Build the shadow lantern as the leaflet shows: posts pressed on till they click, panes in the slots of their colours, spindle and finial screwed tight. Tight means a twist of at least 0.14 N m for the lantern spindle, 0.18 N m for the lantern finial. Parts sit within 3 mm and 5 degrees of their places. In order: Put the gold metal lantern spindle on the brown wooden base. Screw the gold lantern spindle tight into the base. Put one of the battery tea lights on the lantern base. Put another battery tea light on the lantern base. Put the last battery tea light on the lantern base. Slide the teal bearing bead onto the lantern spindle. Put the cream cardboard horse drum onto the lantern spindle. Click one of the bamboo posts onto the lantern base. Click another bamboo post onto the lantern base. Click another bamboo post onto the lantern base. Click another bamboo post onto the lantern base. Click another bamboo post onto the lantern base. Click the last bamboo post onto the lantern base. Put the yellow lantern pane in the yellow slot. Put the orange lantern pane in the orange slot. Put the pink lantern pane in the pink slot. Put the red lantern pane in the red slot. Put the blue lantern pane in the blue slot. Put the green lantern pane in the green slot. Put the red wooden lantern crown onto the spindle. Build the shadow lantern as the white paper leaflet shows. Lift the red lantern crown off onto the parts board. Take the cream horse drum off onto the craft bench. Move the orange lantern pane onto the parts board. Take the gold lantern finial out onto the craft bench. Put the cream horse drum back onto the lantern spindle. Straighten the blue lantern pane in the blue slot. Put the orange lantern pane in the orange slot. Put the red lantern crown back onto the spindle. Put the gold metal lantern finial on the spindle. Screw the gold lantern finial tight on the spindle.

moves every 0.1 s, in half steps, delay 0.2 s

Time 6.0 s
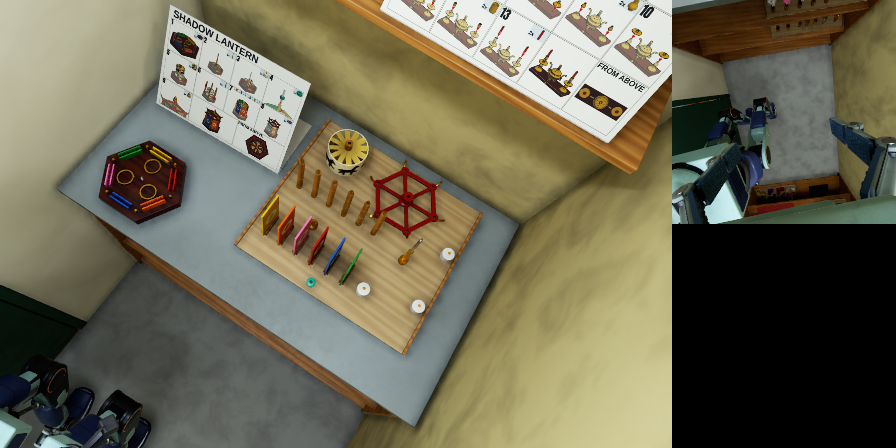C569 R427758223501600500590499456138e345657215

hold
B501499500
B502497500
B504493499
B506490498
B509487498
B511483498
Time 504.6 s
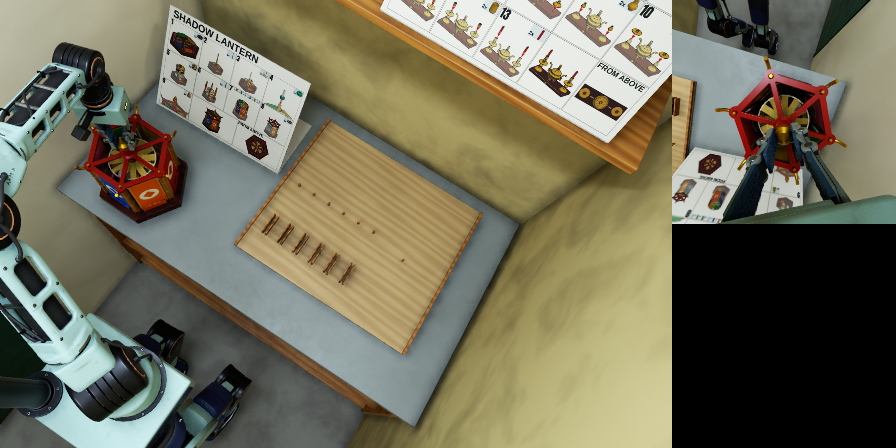C569 R408769391499600500400499504026e394679307

R501498502500502500515
R501498502500502500511
hold
hold
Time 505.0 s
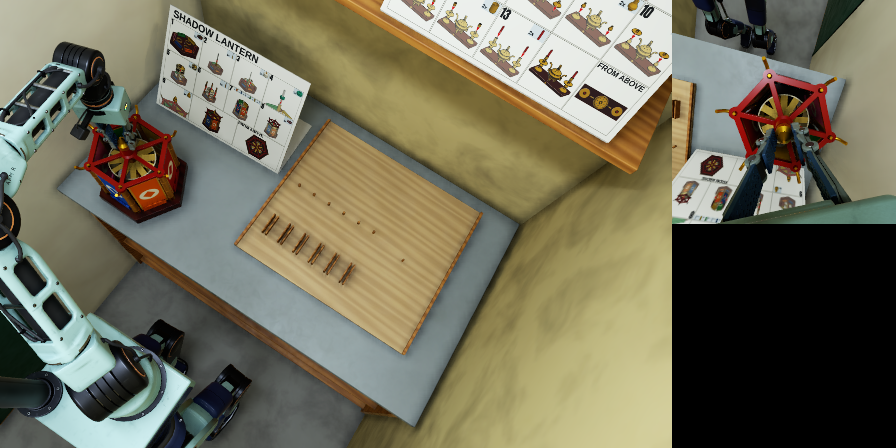C569 R409769392499600500400499505037e395679307

hold
R499502498
hold
hold
hold
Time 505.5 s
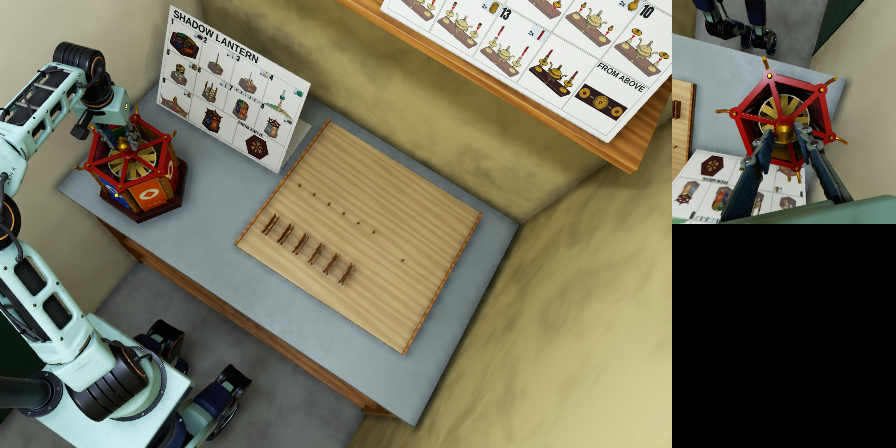C569 R409769391499600500400499505037e394679307

R500462500
R499426496
R504418470
R507428441
R510450410e512448413
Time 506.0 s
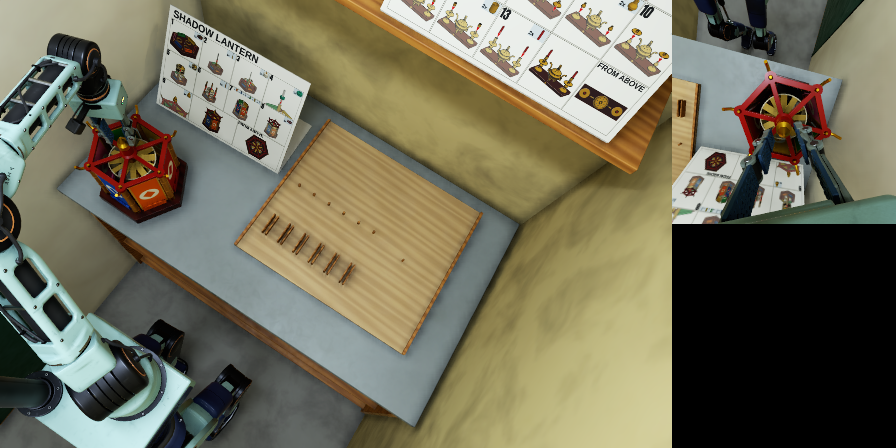C569 R409759390499600500400499505037e397675302

R512470395e508452401
R509484406e506464415
R508490433e503480439
R506494464e498492470
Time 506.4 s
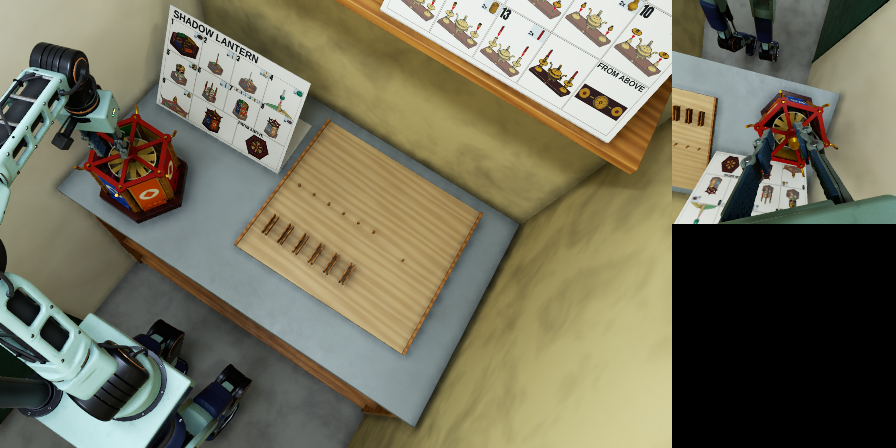C569 R411749371499600501400499505037e400664282

R501498489e496500495
hold
hold
hold
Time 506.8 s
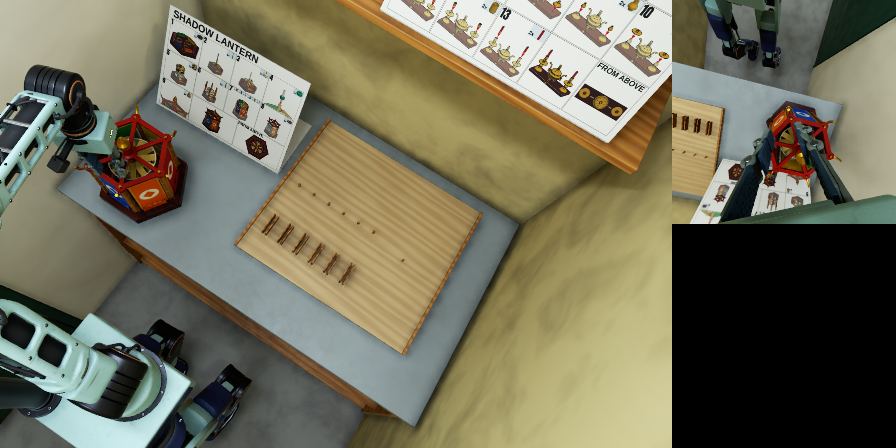C569 R412748364499600500400499505037e400663278

hold
hold
hold
hold
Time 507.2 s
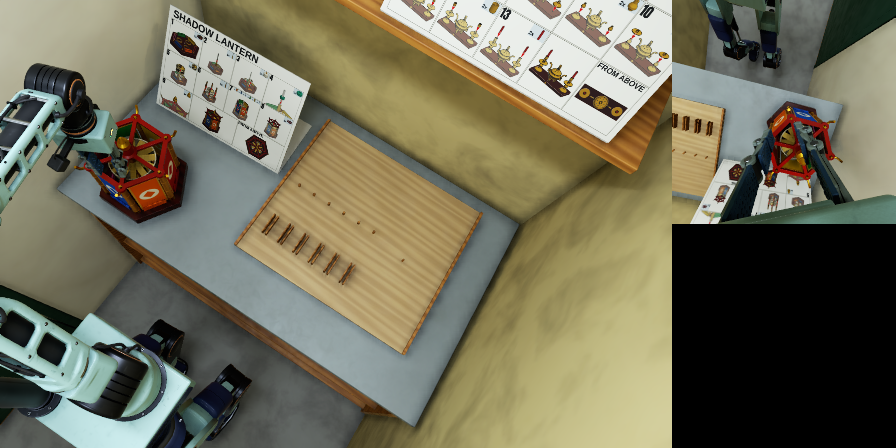C569 R412748364499600500400500505037e400663279

hold
hold
hold
hold
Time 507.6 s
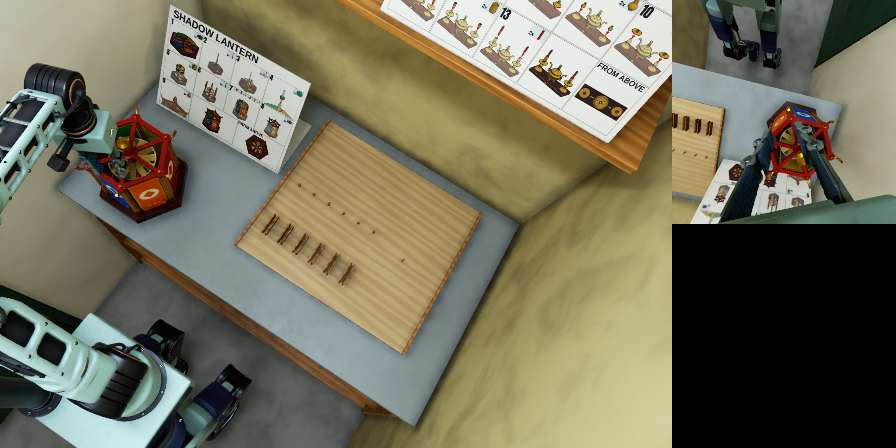C569 R412748364499600500400499505037e400663279

hold
hold
hold
hold
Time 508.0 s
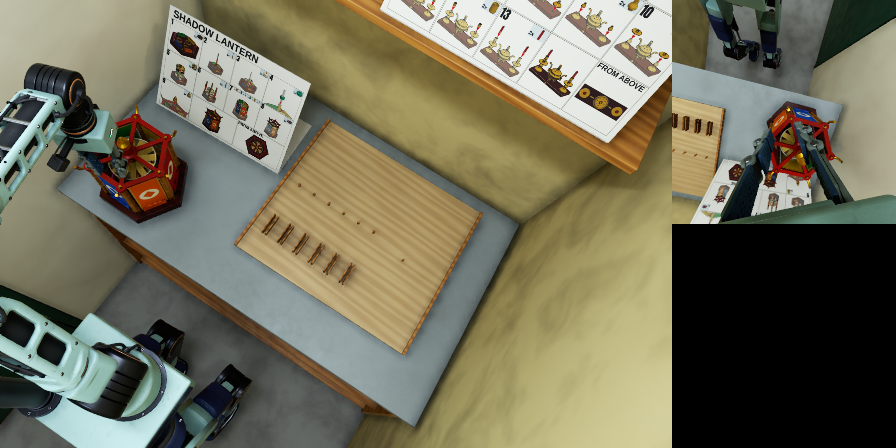C569 R412748364499600500400499505037e400663279

done
